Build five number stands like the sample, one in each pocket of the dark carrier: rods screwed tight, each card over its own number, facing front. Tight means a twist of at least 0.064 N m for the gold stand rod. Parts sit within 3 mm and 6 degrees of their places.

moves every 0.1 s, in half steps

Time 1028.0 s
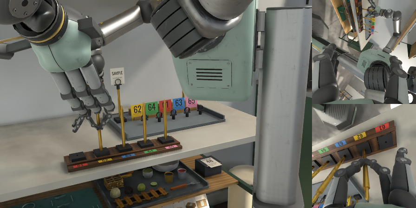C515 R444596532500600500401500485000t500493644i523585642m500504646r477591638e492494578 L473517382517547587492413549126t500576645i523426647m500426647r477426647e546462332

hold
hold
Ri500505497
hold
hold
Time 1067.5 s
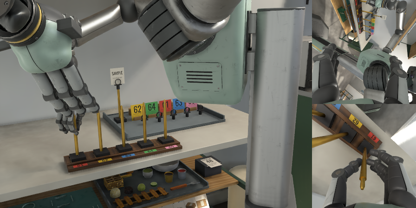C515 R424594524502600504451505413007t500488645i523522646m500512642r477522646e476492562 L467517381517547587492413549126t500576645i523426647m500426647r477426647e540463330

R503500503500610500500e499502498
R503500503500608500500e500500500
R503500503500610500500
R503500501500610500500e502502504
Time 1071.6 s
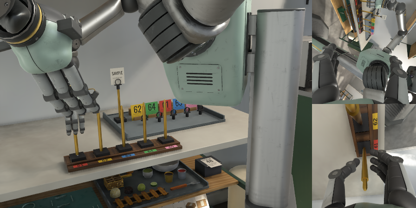C515 R423595524500600500544500410025t500480645i523522646m500523647r477522646e476483560 L467517381517547587492413549126t500576645i523426647m500426647r477426647e540464330

R501498502501390502500e497502499
R502500499501390502500e498506501
R504500498500390500500
R502498499500390500500e498500496
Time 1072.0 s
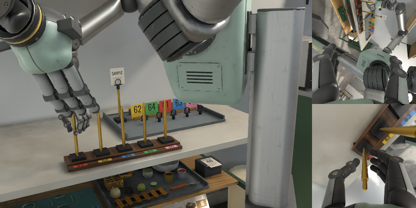C515 R423595524500600500596500471025t500480645i523522646m500523647r477522646e476483560 L467517381517547587492413549126t500576645i523426647m500426647r477426647e540463330

R502496499500390500500
R503498501500390500500e499502498
R503496501500392500500e499506503
R504500500500392500500
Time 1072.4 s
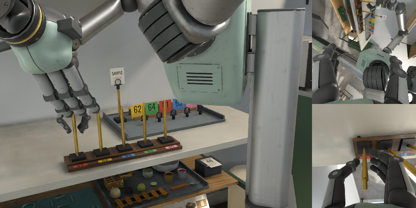C515 R423594524500600500587500550025t500480645i523522646m500523647r477522646e476483560 L467517380517547587492413549126t500576645i523426647m500426647r477426647e540463330

R503498501500390500500e499498498
R504500500500390500500e500502500
R504498500500390500500e502506504
R504498500500392500500
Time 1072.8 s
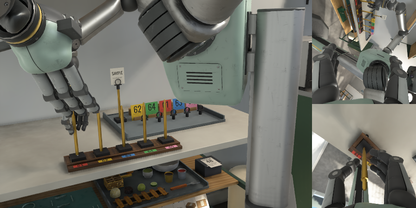C515 R423594523501600500523500597025t500480645i523522646m500523647r477522646e476483559 L467517381517547587492413549126t500576645i523426647m500426647r477426647e540463330

R505500502500394500500
R503498501498410501500
R503498501500428500500
R503498501500450500500
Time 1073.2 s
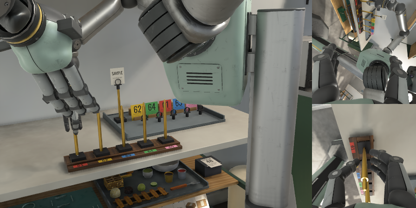C515 R423594523500600500456500590025t500480645i523522646m500523647r477522646e476479557 L467517381517547587492413549126t500576645i523426647m500426647r477426647e540464330

R503500501500470500500
R503500501500486500500
R503498501
hold
hold
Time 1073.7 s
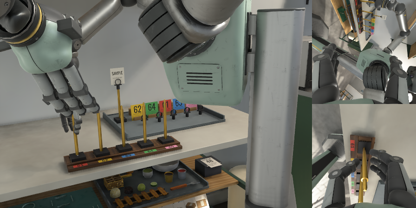C515 R423595523501600501444500583025t500480645i523522646m500523647r477522646e475478556 L467517381517547587492413549126t500576645i523426647m500426647r477426647e540464330

Rt500510500m500494500
Rm500489497
Rm500489497
Rm500489496
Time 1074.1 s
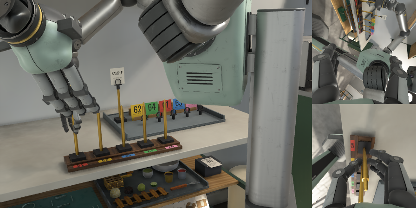C515 R423594523501600501444500583009t500488646i523522646m500515645r477522646e475478556 L467517381517547587492413549126t500576645i523426647m500426647r477426647e540464330

Rt500506499m500490496
Rt500508498m500490496
Rt500510496
Rt500512495
Rt500513494
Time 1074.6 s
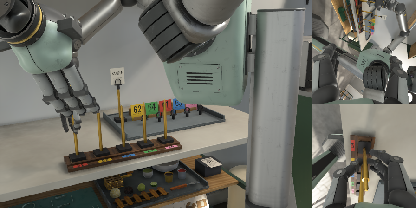C515 R423595523501600500444500583007t500490646i523522646m500514645r477522646e475478556 L467517381517547587492413549126t500576645i523426647m500426647r477426647e540464330

Rt500513493
hold
hold
R504498498498514501500
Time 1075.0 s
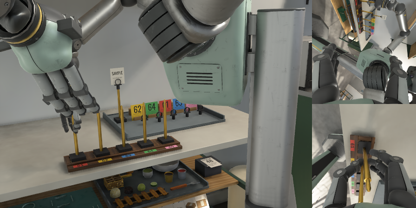C515 R423595523501600500446500584007t500491644i523522646m500516645r477522646e475478556 L467517381517547587492413549126t500576645i523426647m500426647r477426647e540464330

R505498496498534501500
R504498498500566500500
R503498501500592500500
R500498500500604500500
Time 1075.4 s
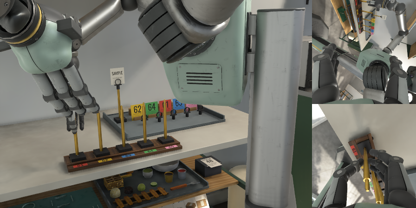C515 R423595523500600500496500600007t500491644i523522646m500516645r477522646e476482559 L467517381517547587492413549126t500576645i523426647m500426647r477426647e540464330

R500500500500606500500
R501498502500608500500
R502498504500606500500
R502498504500606500500
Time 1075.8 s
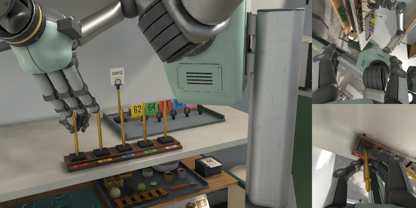C515 R423595523500600500569500573007t500492644i523522646m500516645r477522646e476488562 L467517381517547587492413549126t500576645i523426647m500426647r477426647e540464330

R500498504500606500500e501520508
R500498504500606500500
R502498504500604500500
R504498505501606502500
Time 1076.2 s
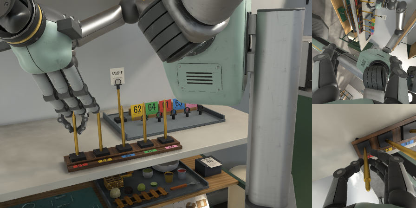C515 R423595524500600500600500502007t500492644i523522646m500516645r477522646e477493564 L467517381517547587492413549126t500576645i523426647m500426647r477426647e540463330

R506498504501606502500e502504504
R506498504500606500500
R505500502500606500500e500498500
R504500505500606500500e500498500
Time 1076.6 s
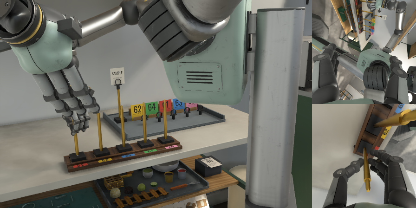C515 R423595524499600500571501430007t500492644i523522646m500516645r477522646e477495565 L467517381517547587492413549126t500576645i523426647m500426647r477426647e540463330

R506498504500608500500e501500502
R505498502498606501500e500498500
R505498502498604501500e501500502 Le499508498
R507498501500604500500e499498498
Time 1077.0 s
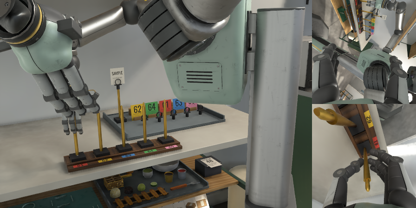C515 R424595525499600500501500400007t500492644i523522646m500516645r477522646e478494566 L467517381517547587492413549126t500576645i523426647m500426647r477426647e540463330

R507498501500606500500
R506498499500608500500e499496498
R506500499500608500500
R504498498500604500500e498498496
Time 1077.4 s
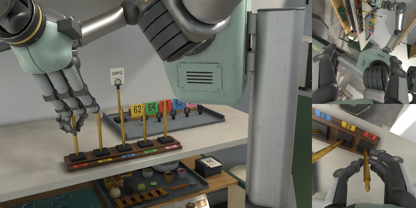C515 R424595524500600500429500430007t500492644i523522646m500516645r477522646e478495566 L467517381517547587492413549126t500576645i523426647m500426647r477426647e540463330

R504498498500606500500e498496496
R504498498500606500500e496500495
R503498497500604500500e497498497 Le495496498
R502498499500590500500
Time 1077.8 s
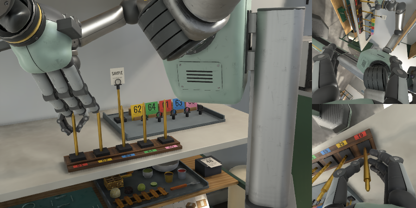C515 R424595523500600500400500499007t500492644i523522646m500516645r477522646e478494565 L467517381517547587492413549126t500576645i523426647m500426647r477426647e540463330

R504498498500572500500
R503498501500548500500
R503498501500530500500e500502500
R503498503501514502500
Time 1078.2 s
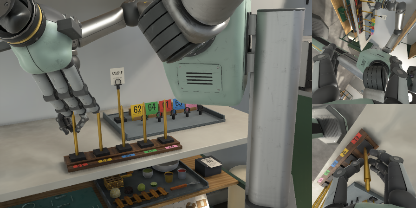C515 R424595523500600500405500532007t500492644i523522646m500517645r477522646e478496566 L467517381517547587492413549126t500576645i523426647m500426647r477426647e540464330

hold
R503498501500500500500
hold
Rt500491500m500506500
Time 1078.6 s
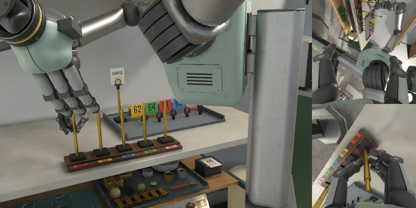C515 R424595523500600501405500532007t500492644i523522646m500517645r477522646e478496566 L467517381517547587492413549126t500576645i523426647m500426647r477426647e540464330

Rt500494498m500505499
Rt500494498
Rt500491499m500506500
Rt500493502m500503502
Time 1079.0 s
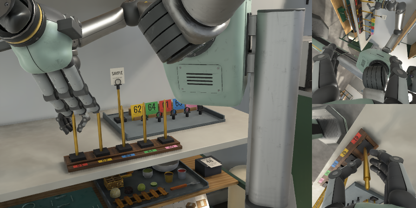C515 R424595523500600501405500532021t500484642i523522646m500523645r477522646e478496566 L467517381517547587492413549126t500576645i523426647m500426647r477426647e540464330

hold
Rt500498502m500499501
hold
Rt500500501m500499500
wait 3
R501500502500486500500
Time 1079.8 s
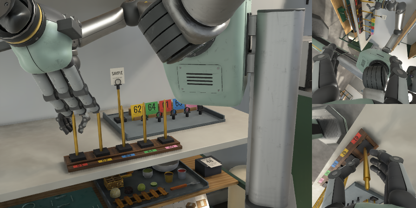C515 R424595523500600501405500531025t500480645i523522646m500523646r477522646e478496566 L467517381517547587492413549126t500576645i523426647m500426647r477426647e540464330

R499498503500464500500
R500498504500434500500
R502498504500408500500e497478493
R503500503500396500500
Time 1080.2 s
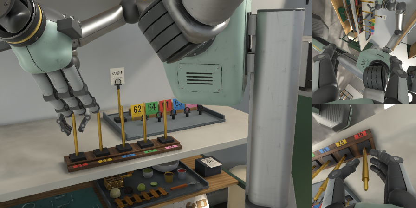C515 R424595523500600501403500476025t500480645i523522646m500523646r477522646e477493565 L467517381517547587492413549126t500576645i523426647m500426647r477426647e540464330

R502498504498392501500e498472490
R502500504500394500500
R501498502500394500500
R503498501500394500500e496474486
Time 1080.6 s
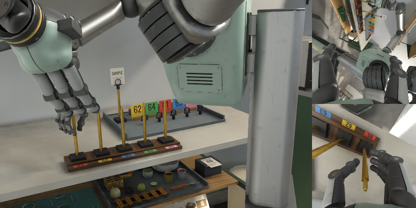C515 R424595524500600500449500414025t500480645i523522646m500523646r477522646e477488563 L467517381517547587492413549126t500576645i523426647m500426647r477426647e540464330

R502498504500392500500
R501498502500392500500
R500498500500394500500e497492493
R500498500500394500500
